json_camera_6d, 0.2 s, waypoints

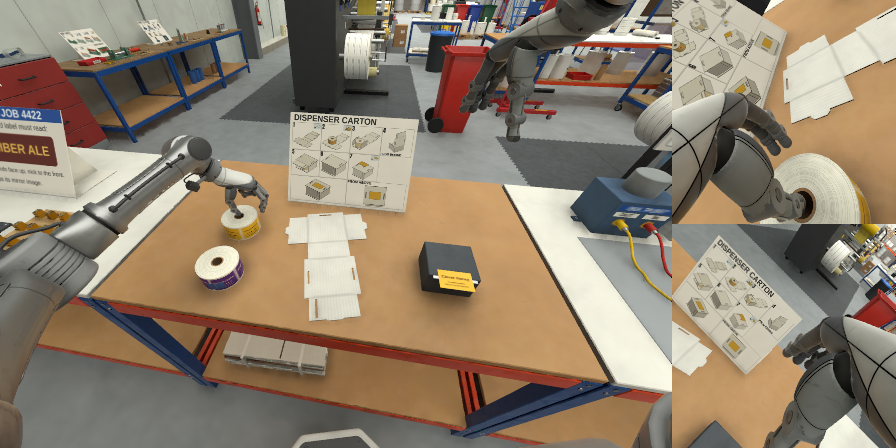R 251 -176 408, 0 72 69, -9 -69 72, 104, tips 9 -10 133, 25 112 135, 7 113 135, -11 113 131. L -267 -44 765, 0 72 69, -92 27 -28, 54, tips 13 -16 134, 25 -86 136, 7 -86 135, -11 -43 71. Base. Camera 1427, 0 -72 -69
{"right": {"position": [0.251, -0.176, 0.408], "rotation": [-0.996, 0.064, -0.068, -0.094, -0.688, 0.720], "gripper": 0.104, "thumb": [0.009, -0.010, 0.133], "index": [0.025, 0.112, 0.135], "middle": [0.007, 0.113, 0.135], "ring": [-0.011, 0.113, 0.131]}, "left": {"position": [-0.267, -0.044, 0.765], "rotation": [0.389, 0.637, -0.666, -0.921, 0.272, -0.278], "gripper": 0.054, "thumb": [0.013, -0.016, 0.134], "index": [0.025, -0.086, 0.136], "middle": [0.007, -0.086, 0.135], "ring": [-0.011, -0.043, 0.071]}, "base": [0.000, 0.000, 0.000]}

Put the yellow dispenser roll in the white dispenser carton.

{"right": {"position": [0.251, -0.176, 0.408], "rotation": [-0.996, 0.065, -0.068, -0.094, -0.688, 0.720], "gripper": 0.104, "thumb": [0.009, -0.010, 0.133], "index": [0.025, 0.112, 0.135], "middle": [0.007, 0.113, 0.135], "ring": [-0.011, 0.113, 0.131]}, "left": {"position": [-0.267, -0.037, 0.770], "rotation": [0.389, 0.637, -0.665, -0.921, 0.271, -0.278], "gripper": 0.053, "thumb": [0.013, -0.016, 0.134], "index": [0.025, -0.086, 0.136], "middle": [0.007, -0.086, 0.135], "ring": [-0.011, -0.043, 0.071]}, "base": [0.000, 0.000, 0.000]}
